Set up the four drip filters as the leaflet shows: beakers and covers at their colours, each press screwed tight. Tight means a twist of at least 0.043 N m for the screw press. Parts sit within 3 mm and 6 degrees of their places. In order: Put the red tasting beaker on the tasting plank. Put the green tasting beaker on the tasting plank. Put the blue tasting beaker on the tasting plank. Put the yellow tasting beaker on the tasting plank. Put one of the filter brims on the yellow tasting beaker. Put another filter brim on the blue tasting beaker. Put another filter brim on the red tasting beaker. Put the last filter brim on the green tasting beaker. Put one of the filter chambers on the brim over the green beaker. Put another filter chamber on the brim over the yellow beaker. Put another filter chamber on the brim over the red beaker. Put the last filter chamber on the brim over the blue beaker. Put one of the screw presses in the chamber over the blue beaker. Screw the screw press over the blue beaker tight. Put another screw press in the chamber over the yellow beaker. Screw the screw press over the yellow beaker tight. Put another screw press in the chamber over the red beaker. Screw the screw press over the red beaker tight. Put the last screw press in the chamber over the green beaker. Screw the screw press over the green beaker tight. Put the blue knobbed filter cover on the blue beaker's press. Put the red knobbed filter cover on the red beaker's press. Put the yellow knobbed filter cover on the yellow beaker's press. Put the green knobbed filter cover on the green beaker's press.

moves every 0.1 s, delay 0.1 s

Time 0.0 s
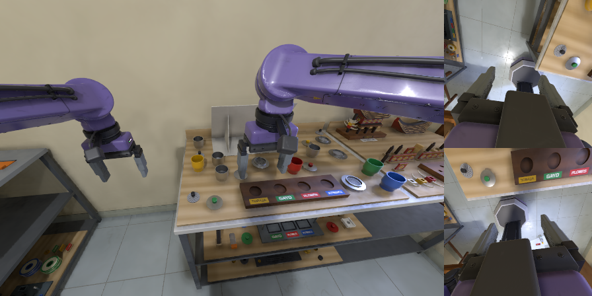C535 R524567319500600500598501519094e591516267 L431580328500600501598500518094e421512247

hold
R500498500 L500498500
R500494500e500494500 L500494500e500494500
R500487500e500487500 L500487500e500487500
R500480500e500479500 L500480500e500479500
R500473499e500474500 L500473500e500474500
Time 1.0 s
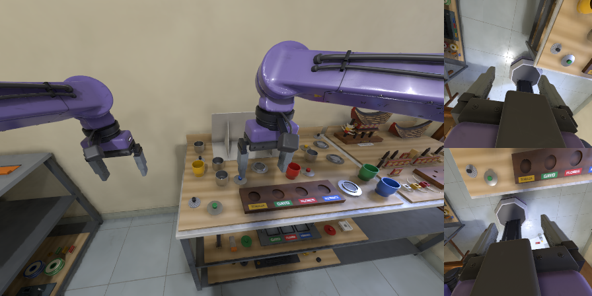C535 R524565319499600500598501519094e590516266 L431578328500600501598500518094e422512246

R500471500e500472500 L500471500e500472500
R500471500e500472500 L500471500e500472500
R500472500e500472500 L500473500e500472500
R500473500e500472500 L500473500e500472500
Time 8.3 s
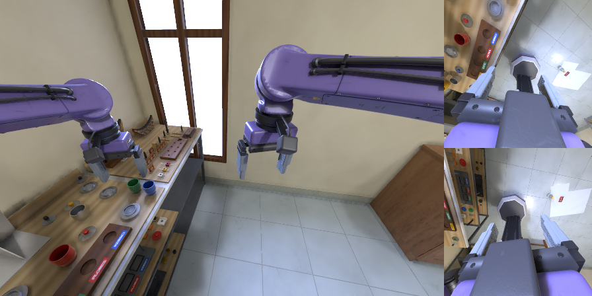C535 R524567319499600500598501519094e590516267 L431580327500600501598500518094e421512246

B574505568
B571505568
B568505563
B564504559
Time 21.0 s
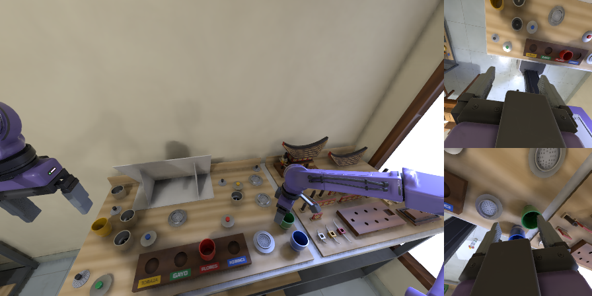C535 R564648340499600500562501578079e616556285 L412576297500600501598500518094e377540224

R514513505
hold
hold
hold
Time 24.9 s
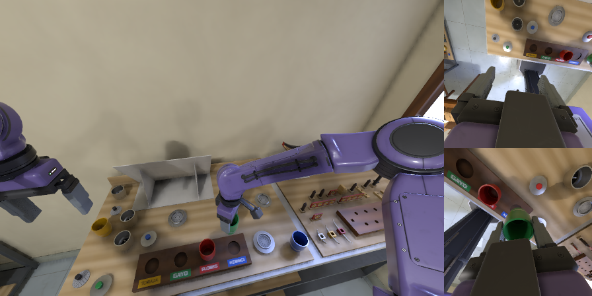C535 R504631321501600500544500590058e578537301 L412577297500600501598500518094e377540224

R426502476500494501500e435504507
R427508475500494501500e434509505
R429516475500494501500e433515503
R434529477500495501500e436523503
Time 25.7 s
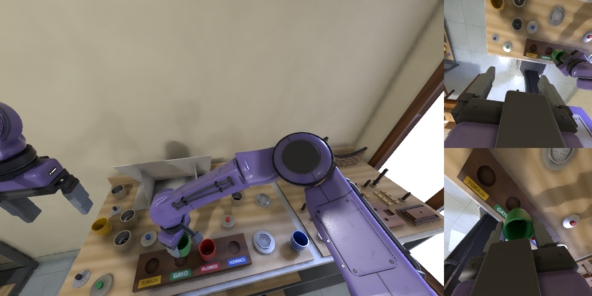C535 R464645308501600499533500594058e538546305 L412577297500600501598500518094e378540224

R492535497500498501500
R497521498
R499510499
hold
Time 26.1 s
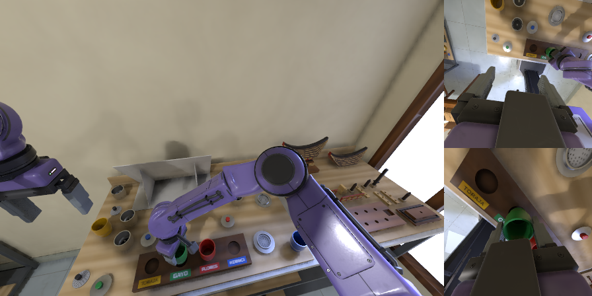C535 R461656307500600499531501595058e531554306 L412577297500600501598500518094e377540223

hold
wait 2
R500502499
R500504498
R500506498
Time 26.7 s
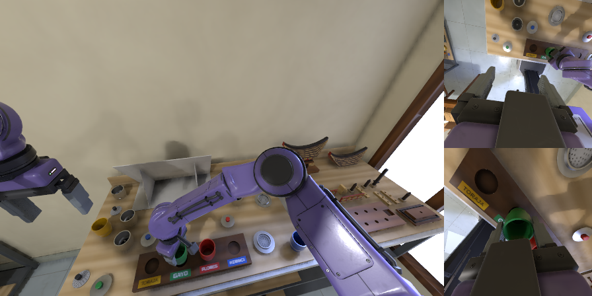C535 R461656307500600499531501595058e530554306 L412577297500600501598500518094e377540223

R501507498
R501507499
R501507499
R501507500
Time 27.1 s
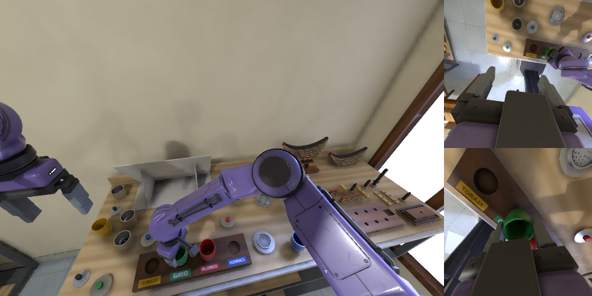C535 R461658306500600499531501595058e530555306 L412577297500600501598500518094e377540223

R501507500
R500506500
hold
R500505500
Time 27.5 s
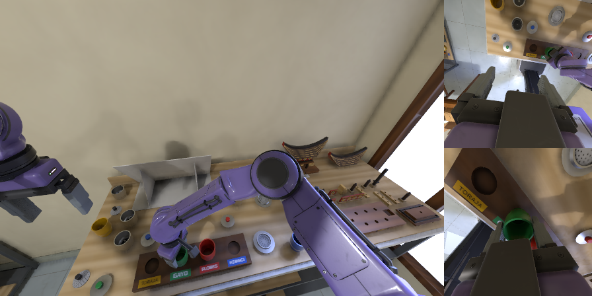C535 R461660306500600500531500595058e529556306 L412577297500600501598500518094e377540224

hold
R500500501
hold
hold
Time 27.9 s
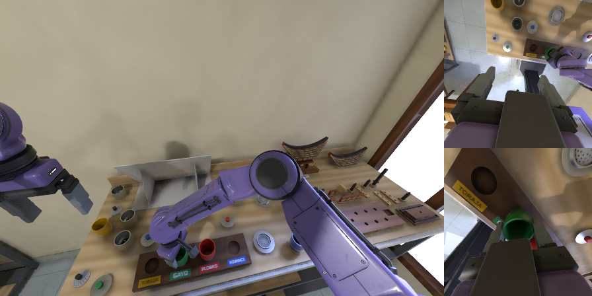C535 R461660306500600500531500595058e528556306 L412577297500600501598500518094e377540224

R500500500
hold
R500500500501500500500
R500499499500504500500
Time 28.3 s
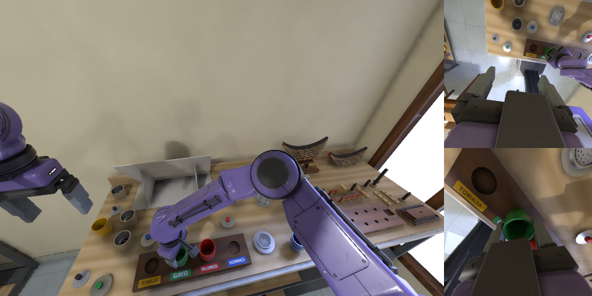C535 R461660306500600499531501595058e529556306 L412577297500600501598500518094e377540224

R500497499500511500500
R500498499500514500500
R500501500500511500500
R500505500
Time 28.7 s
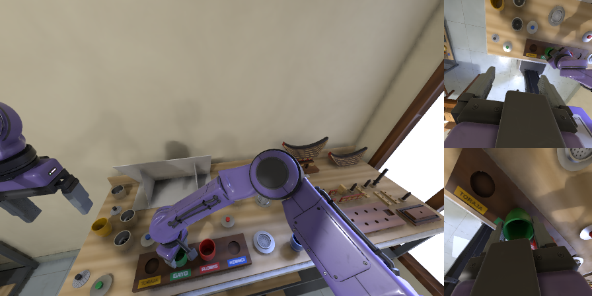C535 R461659306500600500540500591058e528555305 L412577297500600501598500518094e377540223

R500507500
R500507500
hold
hold
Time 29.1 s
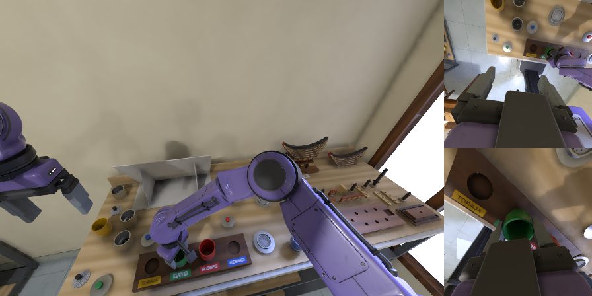C535 R461661306500600499543501590058e527555304 L412577297500600501598500518094e377540224

hold
hold
R500500500
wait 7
R500500500500500500516
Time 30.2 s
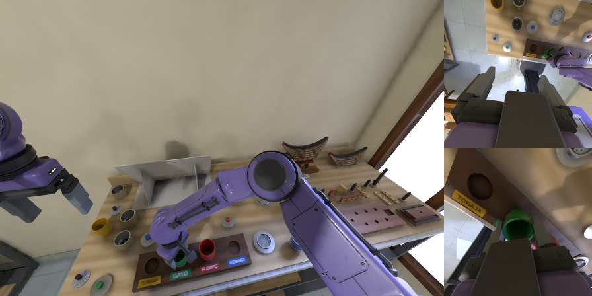C535 R461661306500600499543500590058e527555304 L412577297500600501598500518094e377540224

hold
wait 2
R500499500
R500490500
R500478500
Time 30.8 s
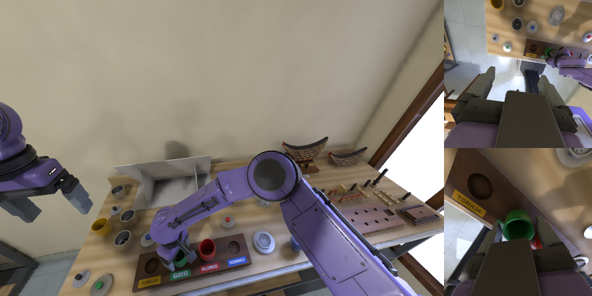C535 R461661306500600499543500590074e527555304 L412577297500600501598500518094e377540224

R509465500500502500500
R522458501500504500500
R540463504500506500500e541466500
R553473507500507500500e549469502
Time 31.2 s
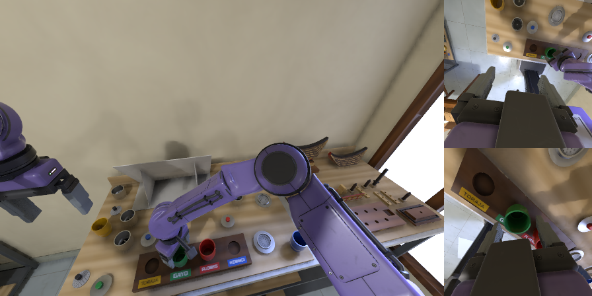C535 R463652306500600500545500590074e531549303 L412577297500600501598500518094e378540224

R563486509500508500500e553475502
R567494510500509500504e553479500
R570499509499509499500e555482498
R572500508499509499500e557485496
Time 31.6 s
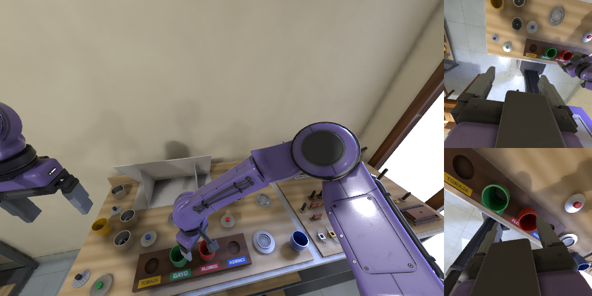C535 R481646309499600500552500586076e547539304 L412577297500600501598500518094e377540223

R573501508499509499500e557487493
R574502508500509500500e558489490
R573503508500509499500e558492487
R572503508500509499500
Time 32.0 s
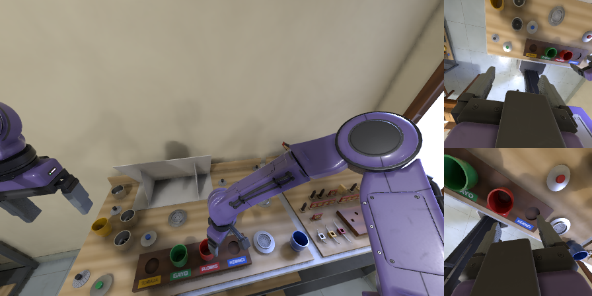C535 R503646312499600500560501580078e565535302 L412577297500600501598500518094e377540224

R571502508500509499500
R571502509500509499500e558501477
R571502508500509499500
R572502507499509499500
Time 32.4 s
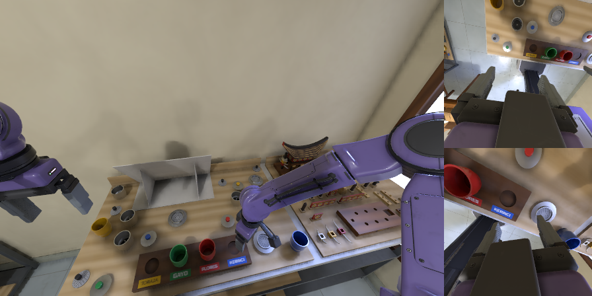C535 R526646315499600500568500574078e584533296 L412577297500600501598500518094e377540223

R572501507499509499500e556508465
R572501506499509499500e554511462
R571503507500509499500e550514460
R572506506500508499500
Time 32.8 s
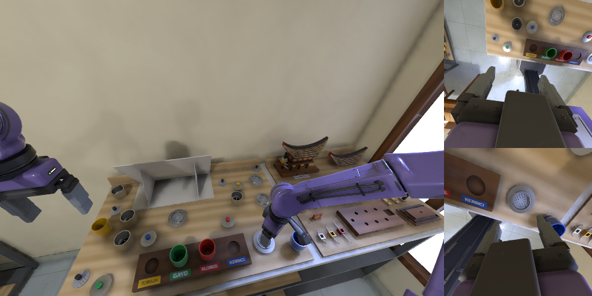C535 R548646317499600500575501567078e602536286 L412577297500600501598500518094e377540223

R567510506500508499500
R559514506500507499500e525513474
R544516505500506499500e516512486
R529517503500504499500
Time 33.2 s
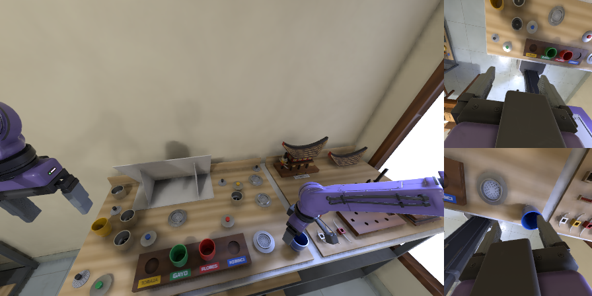C535 R569648320499600500580501560078e615540274 L412576297500600501598500518094e377540224

R516513502500503499500
hold
hold
R501501500
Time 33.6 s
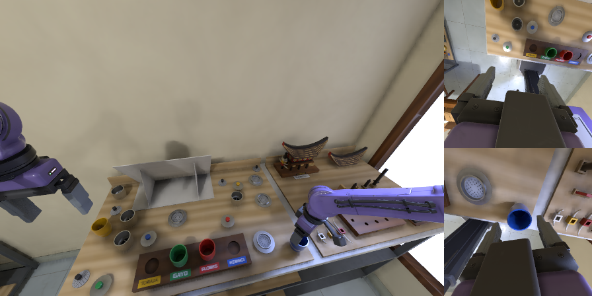C535 R576653321499600500582501557078e617543273 L412577297500600501598500518094e377540223

hold
hold
R501511501
R502522501499500500500
R502531500e502519516
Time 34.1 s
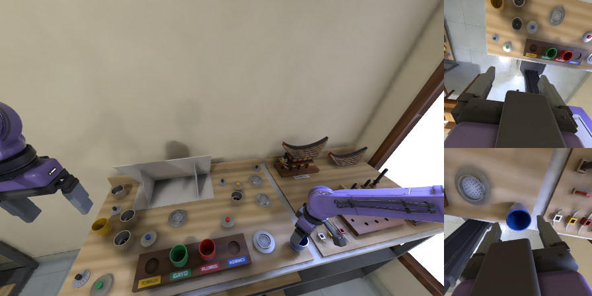C535 R576654321499600500583500556078e617543273 L412577297500600501598500518094e377540224

R502530500e502520515
R501522500e502515510
R500513500501500500468e500509507
R499506500501499500500e500504503
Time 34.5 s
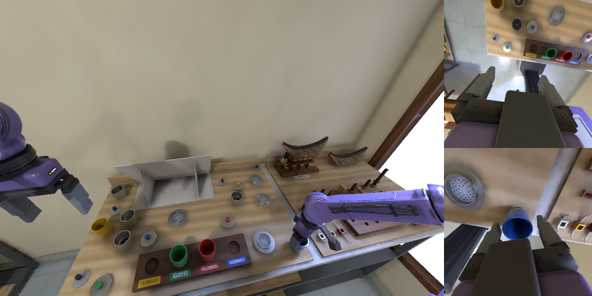C535 R577663321499600499583501556078e618549278 L412577297500600501598500518094e377540223

Re500502502
R499502500500498500500
hold
hold
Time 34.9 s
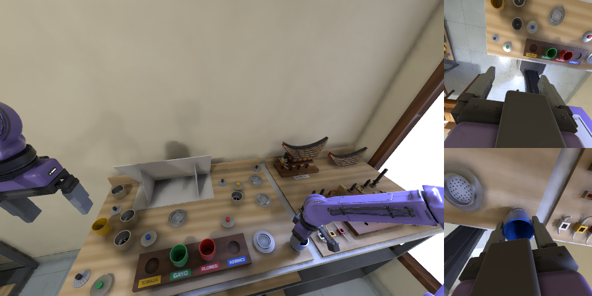C535 R577664321500600500582500557059e618550279 L412577297500600501598500518094e377540224

hold
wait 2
R499489500
R495476500e499487489
R479467500e492480494
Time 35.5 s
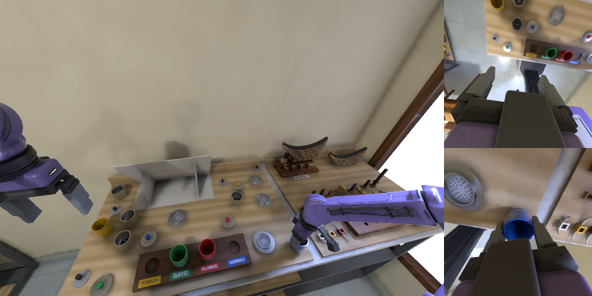C535 R577664321500600499582501558059e618550279 L412577297500600501598500518094e377540224

R460467498e483479507
R444475496e473480522
R436483496e465482531
R432490496e457485537
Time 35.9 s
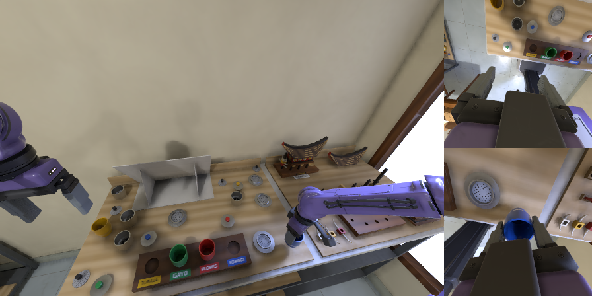C535 R567654321500600500582500558059e613543280 L412576297500600501598500518094e377540224

R429494496e451487538
R427496495500500501500e446489538
R426498493e442492535
R425500493e439496532
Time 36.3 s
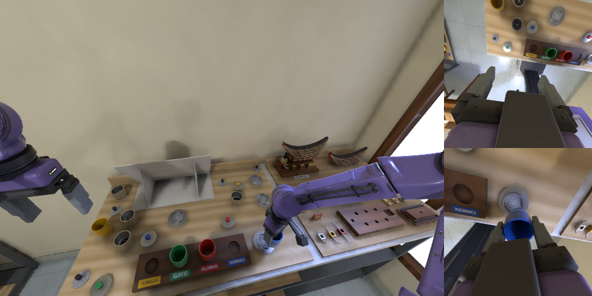C535 R546651319501600499582500558059e598538291 L412577297500600501598500518094e377540223

R427503494e439500528
R433507495e442504524
R443510496e449508520
R458514497
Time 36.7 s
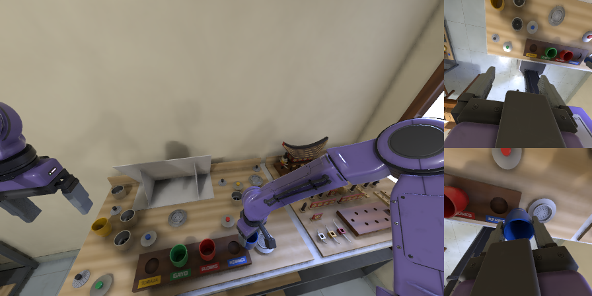C535 R523652318501600499582500558059e579537301 L412577297500600501598500518094e378540223

R473515498
R486512499
hold
R498502500
